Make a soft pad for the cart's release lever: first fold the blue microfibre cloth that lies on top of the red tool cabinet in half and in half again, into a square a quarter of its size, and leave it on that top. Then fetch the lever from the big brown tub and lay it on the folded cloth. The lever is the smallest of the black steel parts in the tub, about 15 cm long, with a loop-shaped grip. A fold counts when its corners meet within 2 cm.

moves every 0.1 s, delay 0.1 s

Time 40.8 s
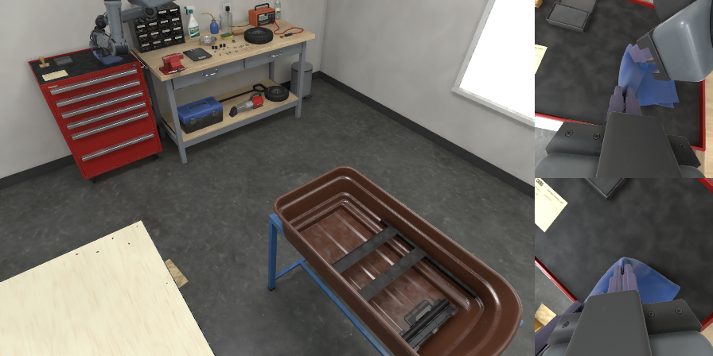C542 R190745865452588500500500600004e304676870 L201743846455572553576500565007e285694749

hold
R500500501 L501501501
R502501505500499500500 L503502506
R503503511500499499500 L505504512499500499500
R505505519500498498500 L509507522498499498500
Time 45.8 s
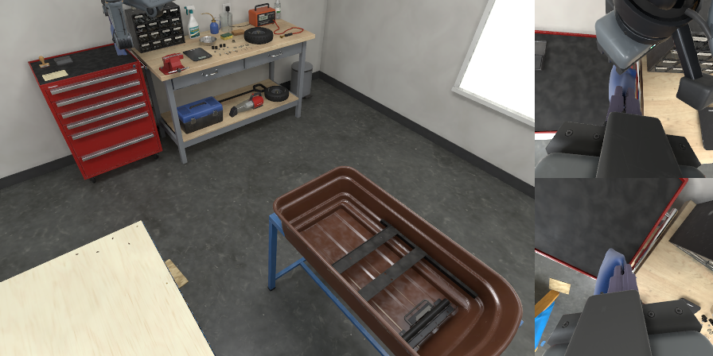C542 R221712898492600502523500597004e308679874 L230699881470575558589500546007e284694775

hold
hold
hold
hold
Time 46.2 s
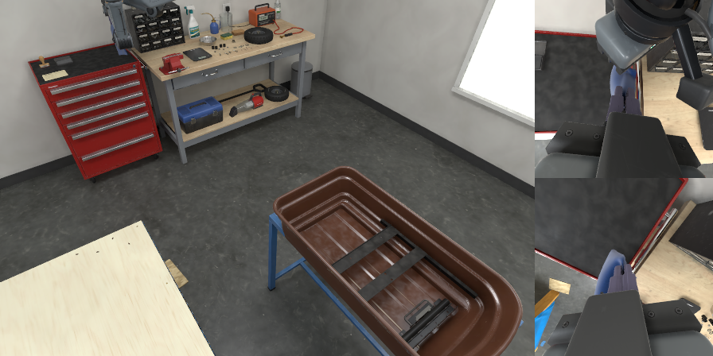C542 R221712898492600502523500597004e308679874 L230699881470575558589500546007e284694775

hold
hold
hold
hold
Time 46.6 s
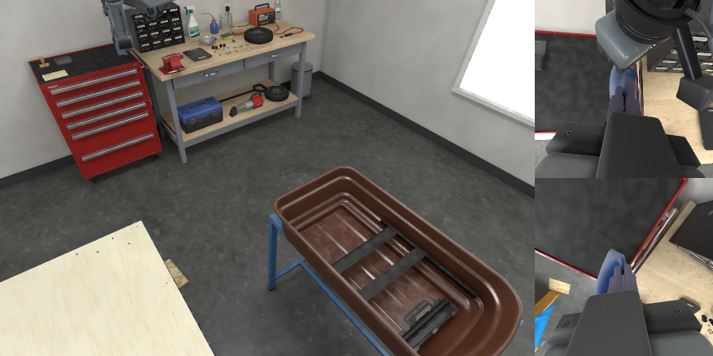C542 R221712898492600502523500597004e308679874 L230699881470575558589500546007e284694775

hold
hold
hold
hold
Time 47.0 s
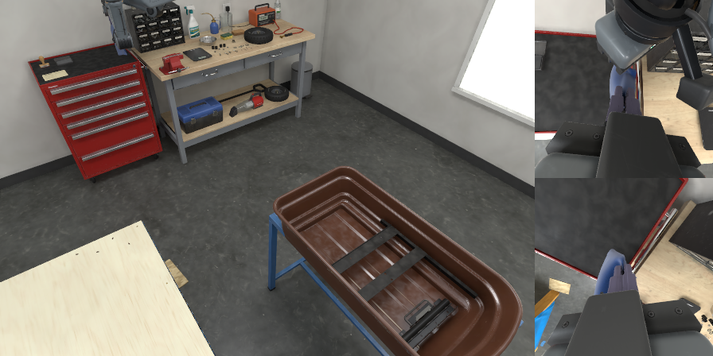C542 R221712898492600502523500597004e308679874 L230699881470575558589500546007e284694775

hold
hold
hold
hold
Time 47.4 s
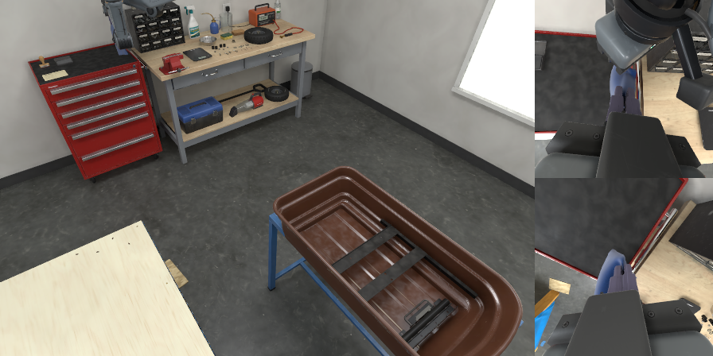C542 R221712898492600502523500597004e308679874 L230699881470575558589500546007e284694775

hold
hold
hold
hold
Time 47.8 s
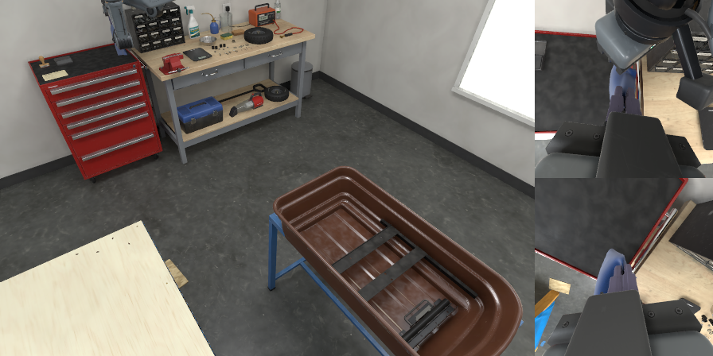C542 R221712898492600502523500597004e308679874 L230699881470575558589500546007e284694775

R503502503 L502501502500501500500
R507504506500501500500 L504503505
R508509507500502500500 L504507505500501499500
R504514504 L499511501
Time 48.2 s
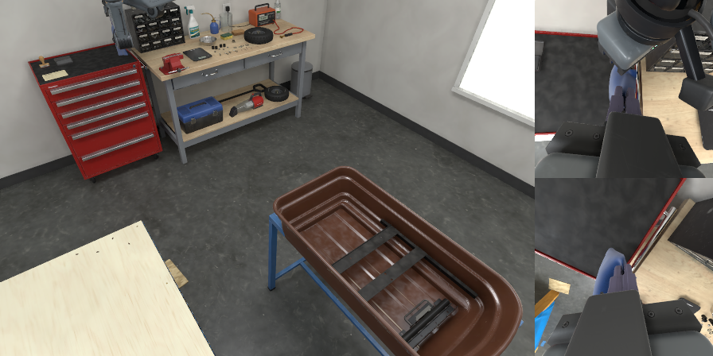C542 R222713899493600502523500597004e309680875 L231699882470575558589500545007e283694775

R493520494500499500500 L488518491501497500500
R481523483500496500500 L476523480500493501500
R471523475501494501500 L468523473500491500500
R467523472501493501500 L465522470500490500500
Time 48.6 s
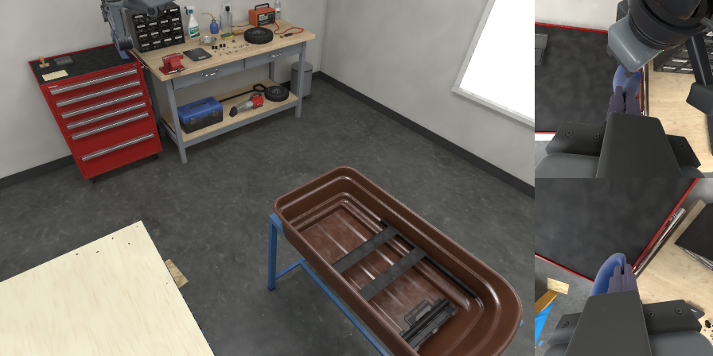C542 R218723895493600501520500598004e309680876 L224708877467575557586500551007e285695772

R467523471500493502500 L467522470500490500500
R467522472500494505500 L466523470500491500500
R468522474501494507500 L469526471500491500500
R470523477501495509500 L472528473500491501500
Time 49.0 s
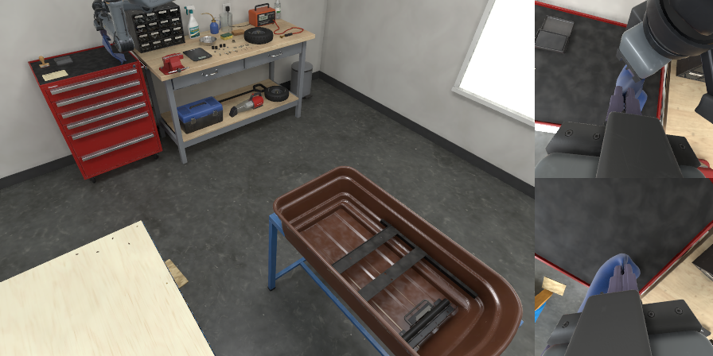C542 R203733882489599501510500599004e300672876 L210719864460575552578499562007e287695767

R473522480501496512500 L475530476500492501500
R476522483501496514500 L480532480501493501500
R478521486501497515500 L484533483501494502500
R480518488501497515500 L486532484501496502500
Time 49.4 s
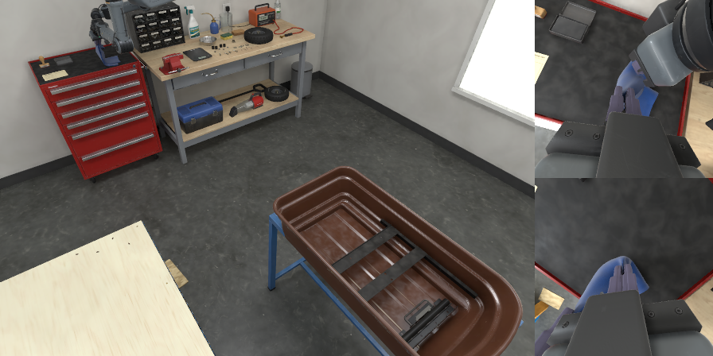C542 R192743874472596501505500600004e295667875 L200733855453574548571499571007e287695762

R485514491501498512500 L490525488501497501500
R491509494501499508500 L494516493501498501500
R495504497500499505500 L497507497
L499502498500499500500
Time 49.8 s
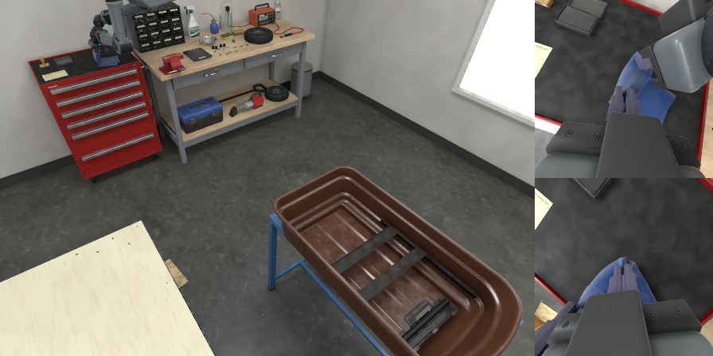C542 R187748870457590501503500600004e295668873 L196742850450573547568500573007e287695760

hold
hold
hold
Le489499490
Le476497479
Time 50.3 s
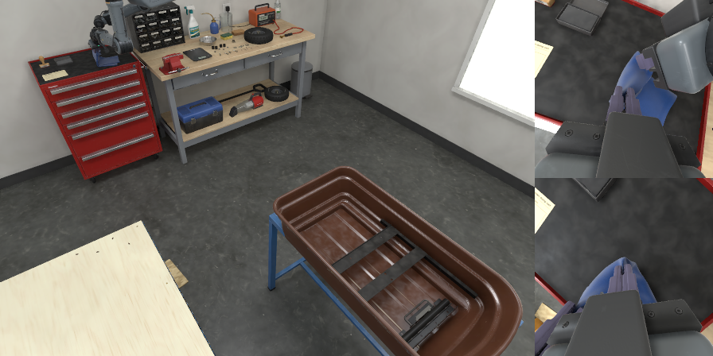C542 R186748870456590501502500600004e295668873 L196742850450573547568499574007e287695760

Le470494476
L500500500e469492478
Le468491480
Le468489482
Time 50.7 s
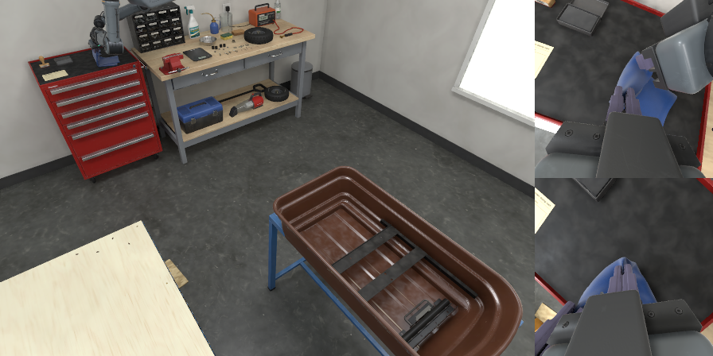C542 R186748870456590501502500600004e295668873 L196742850449573547568500574007e275693751

Le468487484
Le469486487
Le469485489
R500499500 L501499500e471484491
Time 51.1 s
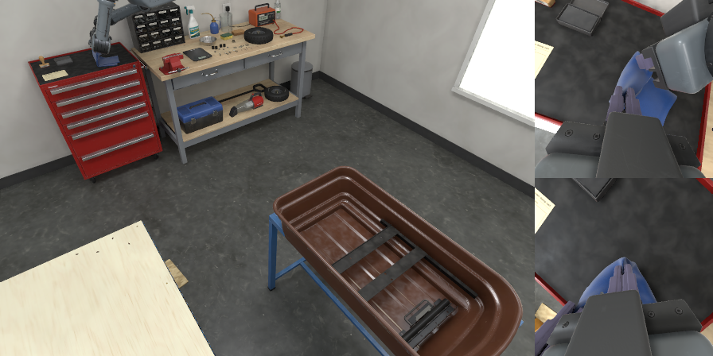C542 R186748870456590501502500600004e295668873 L196742850449573547567500574007e261687743

R502492502 L503493501501501499500e482489494
R506484504 L506485504501502498500e494496496
R512473507500501500500e521519512 L512474508502503496500e500499497
R516461510500502500500 L516463510502504495500
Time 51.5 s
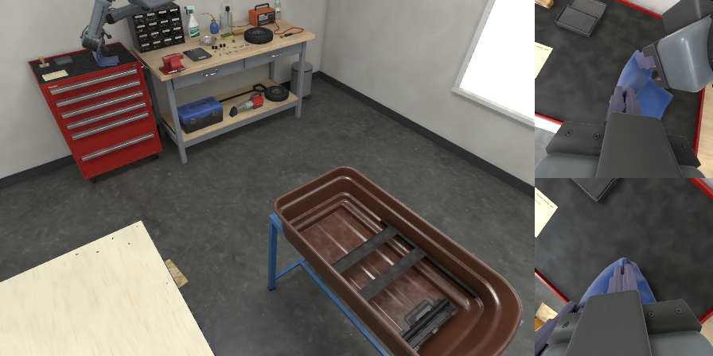C542 R188744871456590501502500600004e299671874 L197739851451573548568498573007e253683740

R518455512500502500500 L517457511503505494500
R519455513500502499500 L518457512503506494500
R522456515501503499500 L522460514503506494500
R525458517500503500500 L524464517504507494500e502506521
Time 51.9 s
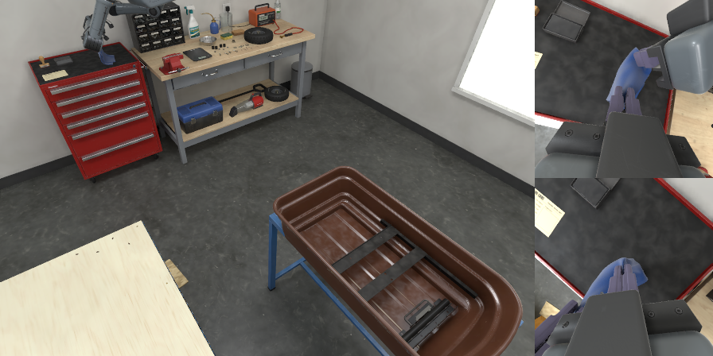C542 R195726876456590502506500600004e309679878 L205721856461574555573489567007e254684742

R529462519500504500500 L528468519504508493500e495502522
R530465521500505499500 L530470520504508493500e494501525
R533470523500505499500 L532475523504509494500
R536478524500506499500 L536481525503510494500
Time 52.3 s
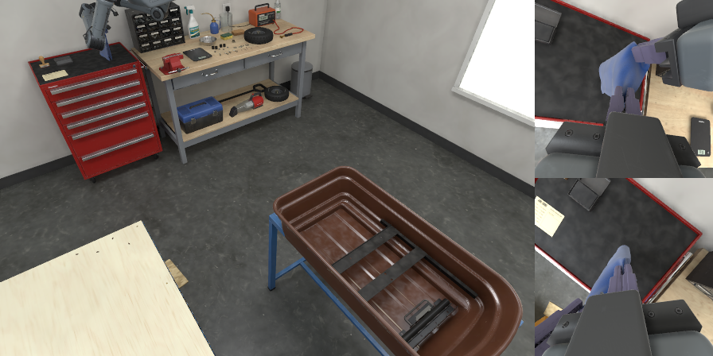C542 R206710883456590505511500599004e317684875 L215708863472573562578479559007e253685751

R539487527500508500500 L540488527503511493500
R540494530500509500500 L541495529503512494500
R542499530500509499500 L543499530503512494500
R542500530500509499500 L542499530503511494500
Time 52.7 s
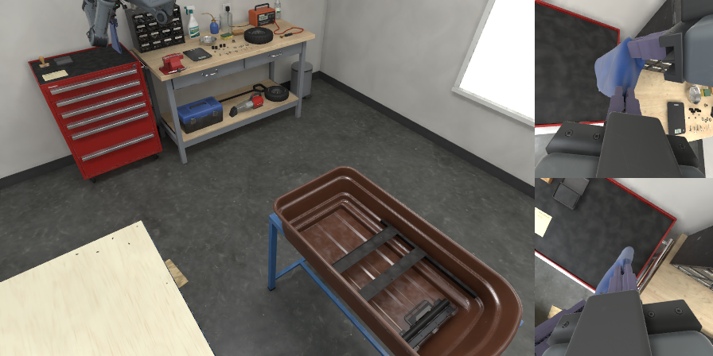C542 R224701897457590510522500597004e326689870 L233701876492571570584468543007e254687762

R539501528500508500500 L538500527502510495500
R534504525500508500500 L534504524501509495500
R527509520500507500500 L528509519501508496500
R521514515500505500500 L521513514502506497500
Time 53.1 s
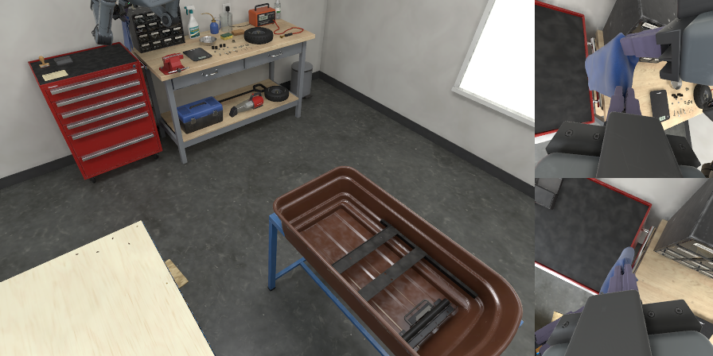C542 R241702909459590515534500594004e335692866 L250701889508569572587460528007e257687773

R513521508500503500500 L513520508501503498500
R505527504501502500500 L505527503500501499500
R501530502 L501530501
R501530500 L500530500
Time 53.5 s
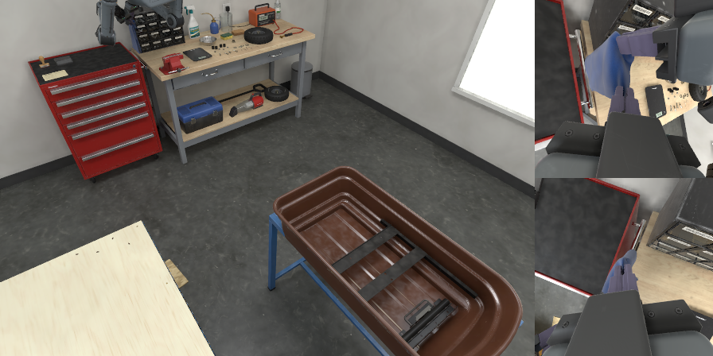C542 R247711914460590517539499592004e344694868 L257710893515568572587457523005e261689773

R500524500 L500524499
R500516500 L500516499
R499507500 L499508500
R500502500
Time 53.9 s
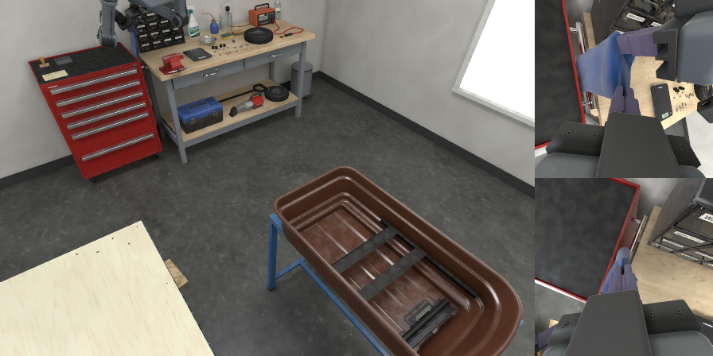C542 R248721914460590518539499592004e350695873 L257721893515568572587457523005e263690770

hold
hold
hold
hold
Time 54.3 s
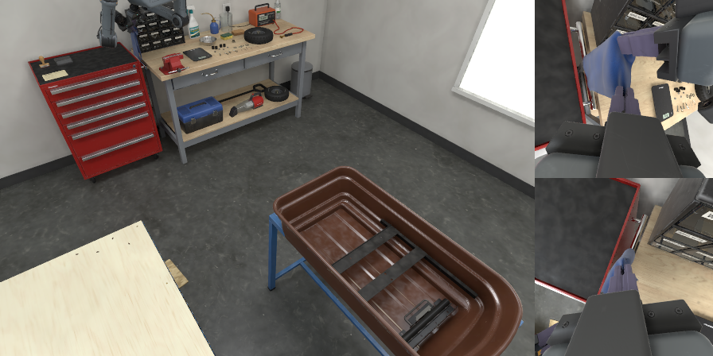C542 R248722914460590518539499592004e350695873 L257721893515568572587457523005e263690770

hold
R499499500500501500500
hold
hold
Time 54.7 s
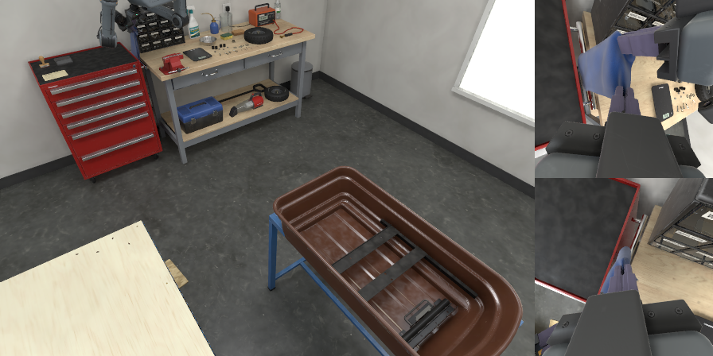C542 R247722914460590518539500592004e350695873 L257721893515568572587457523005e263690770

hold
hold
hold
hold
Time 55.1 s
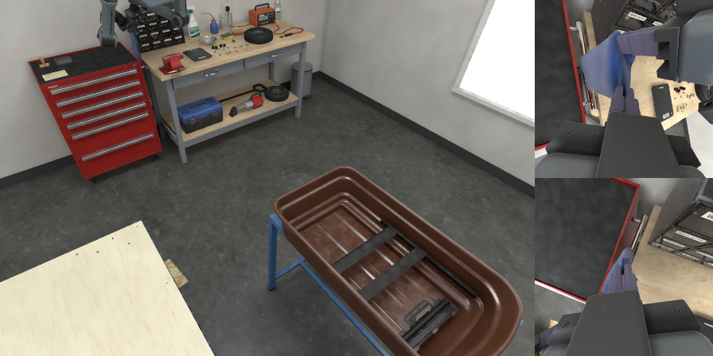C542 R247722914460590518540499592004e350695873 L257721893515568572587457523005e263690770

hold
hold
hold
hold
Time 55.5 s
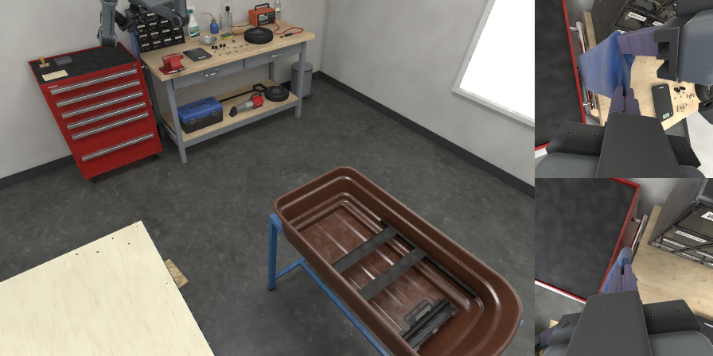C542 R247722914460590518540499592004e350695873 L257721893515568572587457523005e263690770

hold
hold
hold
hold
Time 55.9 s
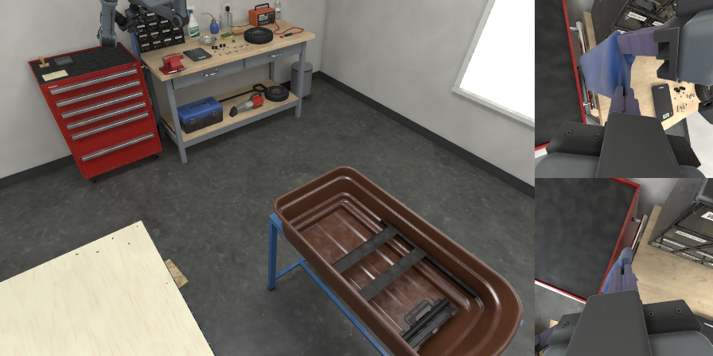C542 R247722914460590518540499592004e350695873 L257721893515568572587457523005e263690770

hold
hold
hold
hold
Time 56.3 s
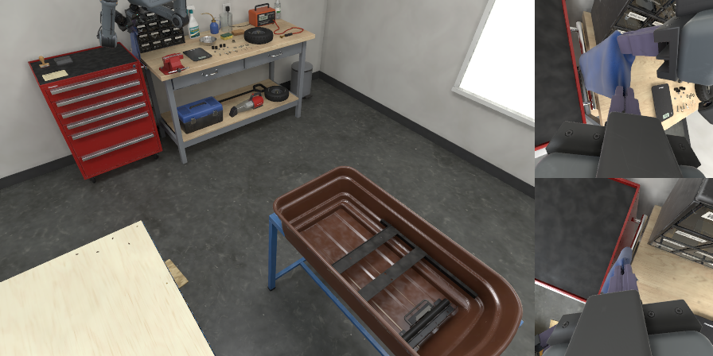C542 R247722914460590518540499592004e350695873 L257721893515568572587457523005e263690770

hold
hold
hold
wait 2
R495501496500499500500 L495501496500499500500
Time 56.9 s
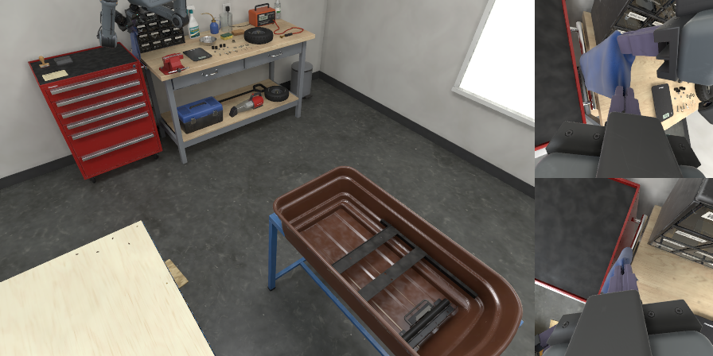C542 R247722914460590518540499592004e350695873 L257721893515568572587457523005e263690770

R489502492499497500500 L489502492500497500500
R482504486499496500500 L481503486500496500500
R477506482500495500500 L476504483500494500500
R475506481500494500500 L474506482500493500500
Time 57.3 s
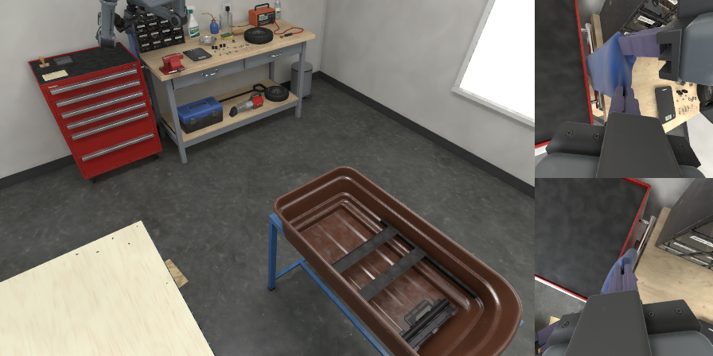C542 R241723909459590515535500594004e347694874 L250722888511568573586457527005e262690766

R475508481500494500500 L474509481500493500500
R474510480500494500500 L474511481500494500500
R474512482500494500500 L475512483500494500500
R475514482499494500500 L476514484500493500500
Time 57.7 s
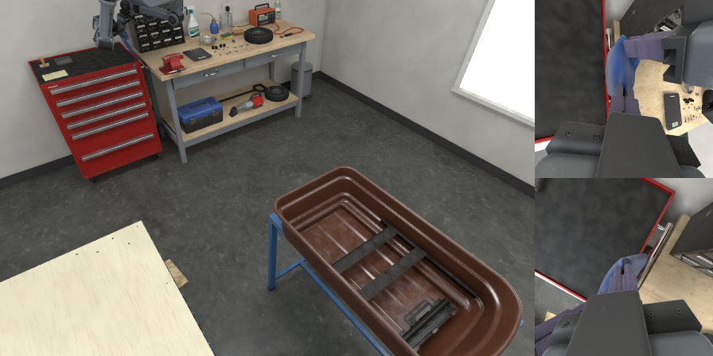C542 R230727900459590512526500596004e341693878 L239727880504568573583457536005e262690758

R477516483499495500500 L477517484500493500500
R478519484500496501500 L479520484500494500500
R478521486500496501500 L480520486500495500500
R480522487500496500500 L481522487500495500500
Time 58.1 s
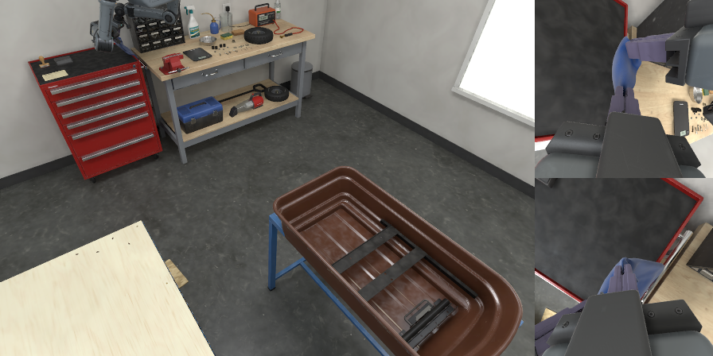C542 R220735893458590508520500598004e333691880 L229735873497568574579457543005e263690753

R481522486500496500500 L482524487500495500500
R482524486500496500500 L484525488500495500500
R482525487500496500500 L483525488500495500500
R481523487500497501500 L482523487500494500500
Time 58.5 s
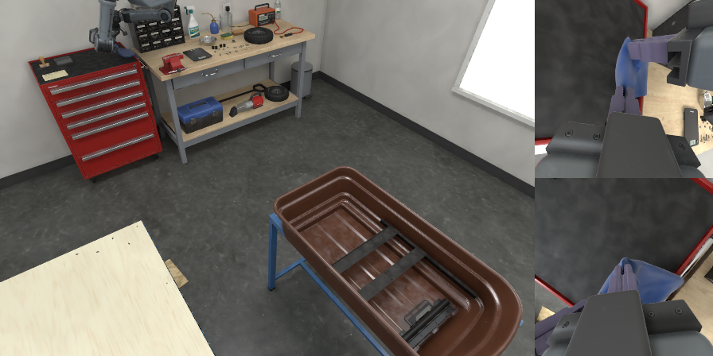C542 R211746886458590506514500599004e325688881 L222745867492568573575456549005e264690750

R480520486500497501500 L480520486500494500500
R478513484500496502500 L478514484500494501500
R475505482500496503500 L474506482500493501500
R474500481500496502500 L474501480500492500500
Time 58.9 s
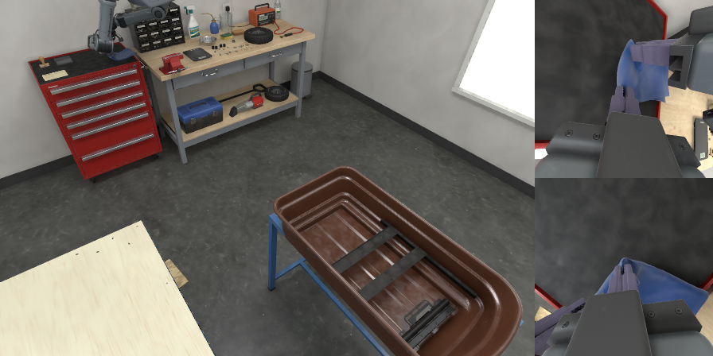C542 R202753880456589504509500600004e315683879 L212753861485567572571457556005e264690749

R474496481501496502500 L473496481500492500500
R475489482501496502500 L475490483500493500500
R479486484500497501500 L478486484500494500500
R484487488499498501500 L483487488500495500500
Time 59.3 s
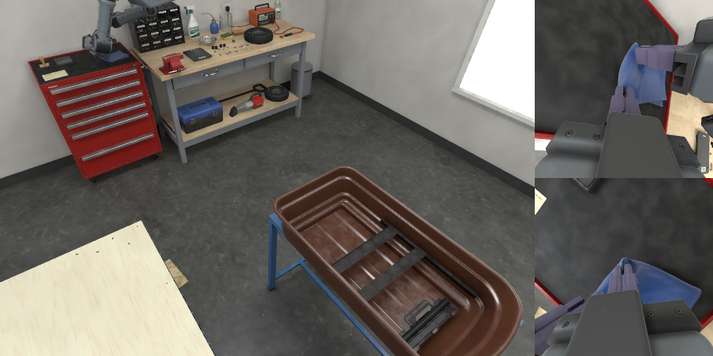C542 R191750871453588502503500600004e304676875 L201750852477567570564456563005e263689745

R490490493500498500500 L490491493500497500500
R496495497 L496496497
R498498498500499500500
hold
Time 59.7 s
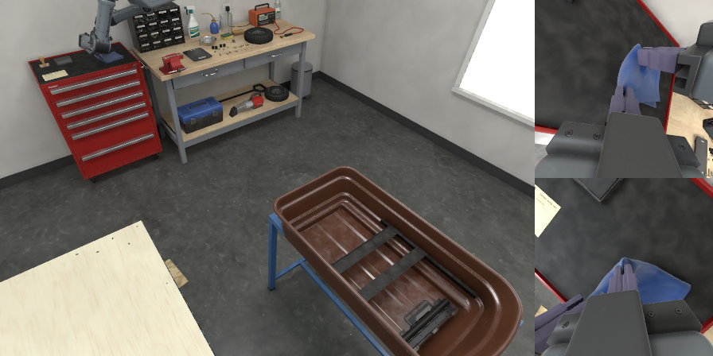C542 R187747868453588501502500600004e299672873 L197747849474567569562457566005e262688742

L500500500
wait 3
R501501501
hold
R500500500
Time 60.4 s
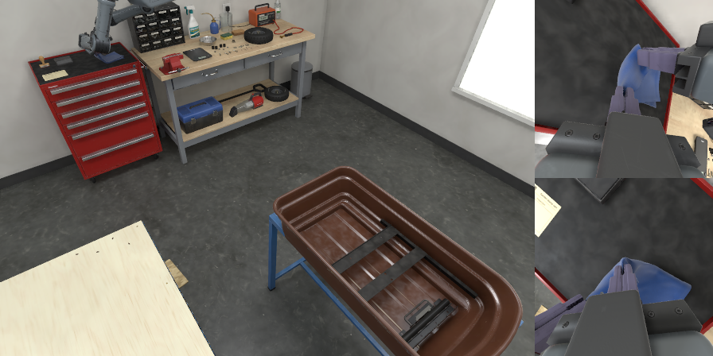C542 R187747869453588501501500600004e299672873 L197747849474567569562457565005e262688742

hold
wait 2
R501502497 L499501497500499500500
R501504494500499500500 L498503493500498500500
R502505489500498501500 L497506487499497499500
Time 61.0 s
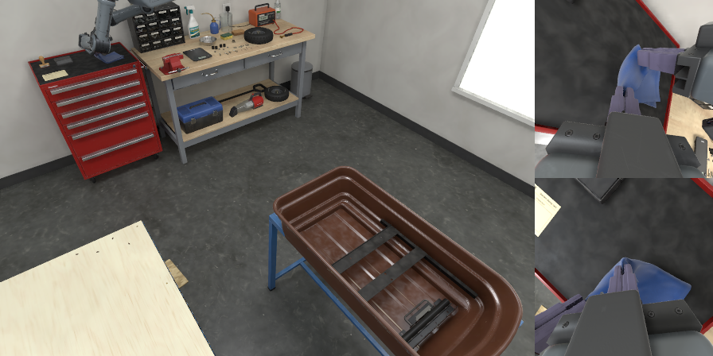C542 R187747868453588501501500600004e299672873 L197747849474567569561457566005e263688742

R502505485500497501500 L495507482499496499500
R502505483500497500500 L493505480500495500500
R500503483500497500500 L492503481500495500500
R499501487500497500500 L493501485500497500500
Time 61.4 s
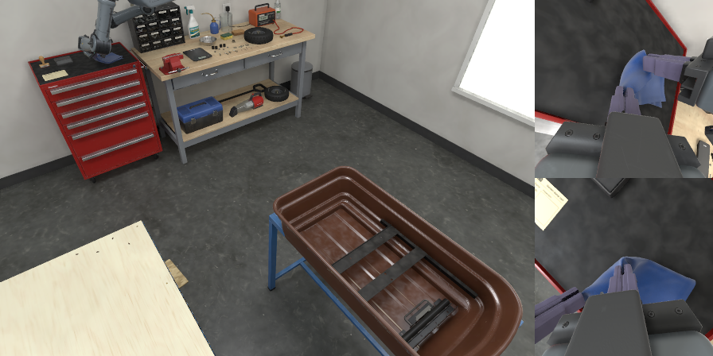C542 R188750862452588499498500600004e300672871 L195749841470568567557456570005e265687738

R499500491 L495500490500498500500
R500500496500499500500 L498500495
hold
hold
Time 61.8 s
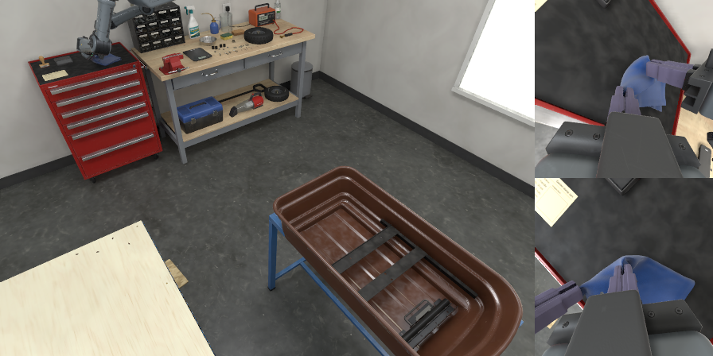C542 R188750858452588498495500600004e299672869 L193750837468568566555456572005e265687736

hold
R502499504 L504499504500501501500
R505498508500501499500 L510498510499503501500
R509497514500502499500 L517496517498505501500
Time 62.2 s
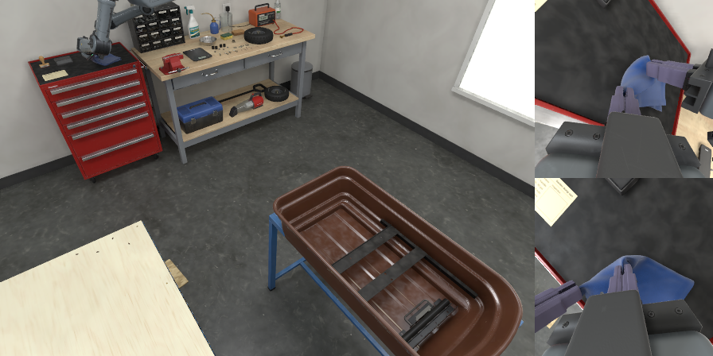C542 R188750858452588498495500600004e300672870 L193749837468568566555457571005e266687736

R511496519500503499500 L520495523498507502500
R513497522500503499500 L524497526498508503500
R513498522500503499500 L525498526498508503500
R513501521500504498500e512508512 L524501526497508503500
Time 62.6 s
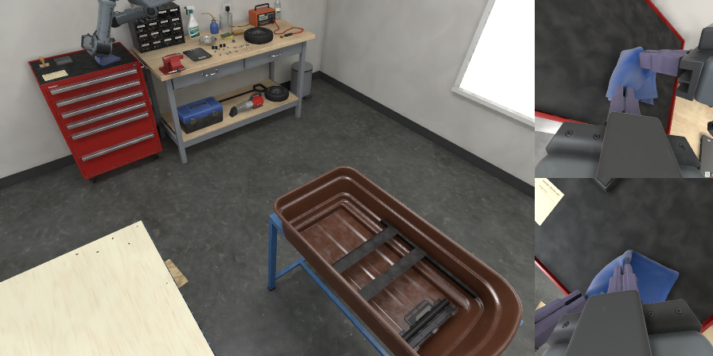C542 R193748866454589500500500600004e306677874 L202748847473569567564461566005e266688739

R514504521500504498500e512507512 L522503526497508504500
R514504521500504499500 L522504525497507504500
R513505518500503499500 L521505522497507503500
R510504513500503499500 L515503516498505502500
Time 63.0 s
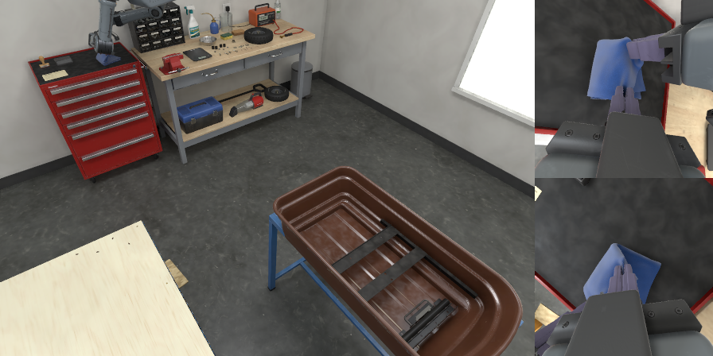C542 R199749876456590502506500600004e311681879 L212749859477571567573467560005e266690745

R505502509 L508501511499503502500
R503502504 L505501504499502501500
L502501501
hold
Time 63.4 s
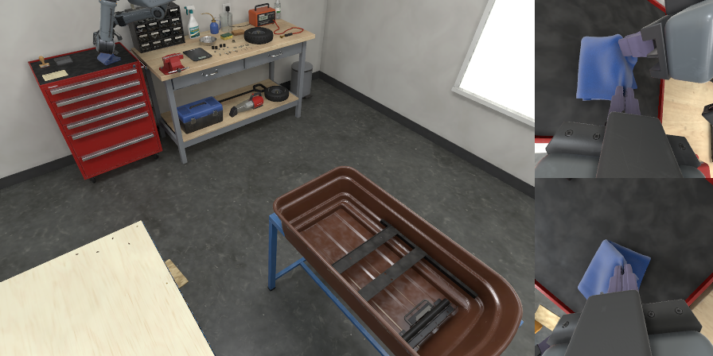C542 R202751880456590504508500600004e314682880 L217750864479572566577471557005e266690749

hold
R508501504500502500500 L508501505500501500500
R516502509500503500500 L518503510500503500500
R525504514500504499500 L527505514500504500500
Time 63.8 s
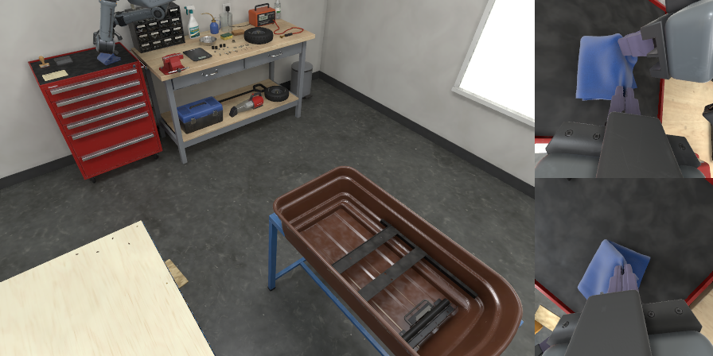C542 R203751881456590504509500600004e315683880 L218750865479572566578471556005e266691749

R528504515500504499500 L529505516500504500500
R530505516500505500500 L532505517500504500500
R530506516500505500500 L532505517500504500500e506502508
R525507513500504500500 L527507513499504501500
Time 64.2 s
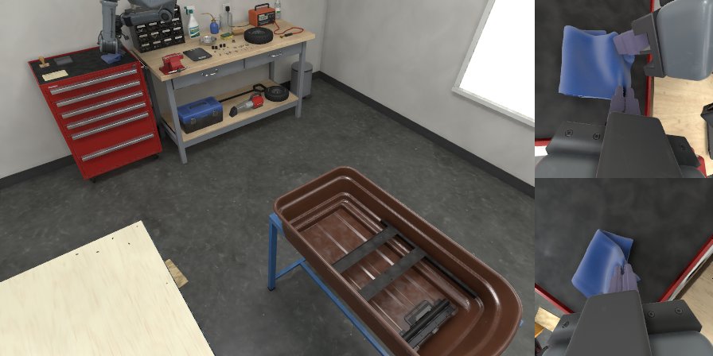C542 R215752887457590507515500599004e327688883 L230752872483572568581471551005e270692753

R518508510 L519509510498503504500
R508511504500501500500 L509513504496500507500
R499514498500500500500 L501515498494498510500
R494515494 L495515495494498511500
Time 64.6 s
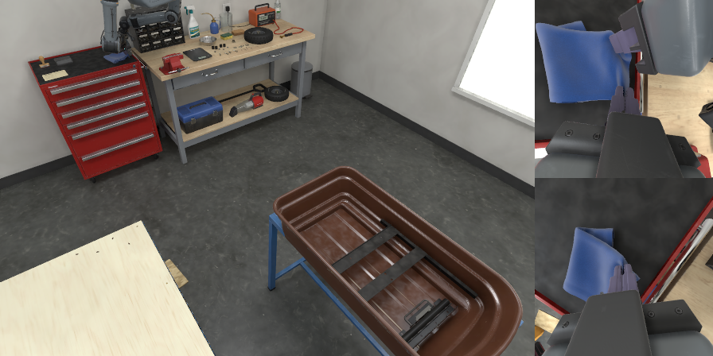C542 R223756892458590508519500598004e335690884 L239757876482573566584477549005e272693756

R495515495500499500500 L495516495494498511500
R496513496 L497513496494498510500
R497509497 L498510497495498508500
R498505498 L498506498
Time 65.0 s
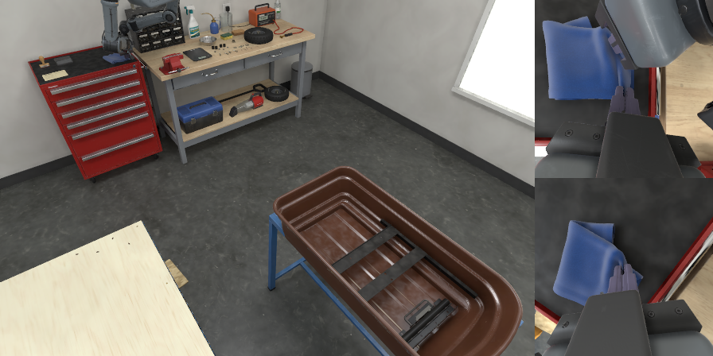C542 R221763890458590507517500598004e331689883 L238763875468575558585496553005e272693759

hold
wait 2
R500500500500500500500 L500500500500500500515
hold
hold
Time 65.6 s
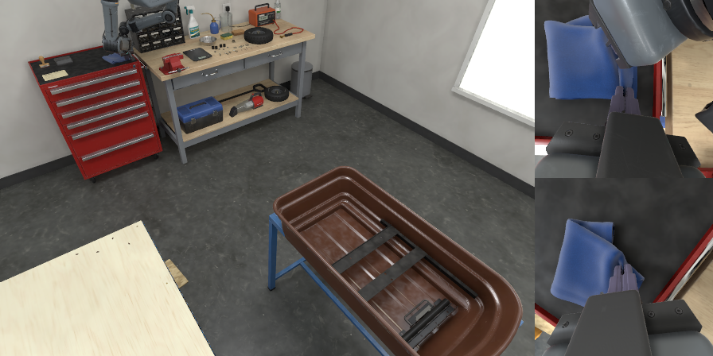C542 R221764889458590507517500599004e331689883 L237765874465575556584500554005e272693760

hold
hold
hold
L500500500500500500516
